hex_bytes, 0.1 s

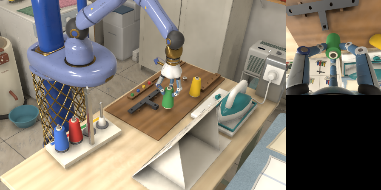R 148 800 1119, 0 100 0, 97 0 26, 36, tips 0 -27 146, 23 13 146, -21 12 146. Base. Camera 916, 2 59 80, 100 -4 0

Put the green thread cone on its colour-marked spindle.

800800800800800800DAE80080180D800800800800800800800800800
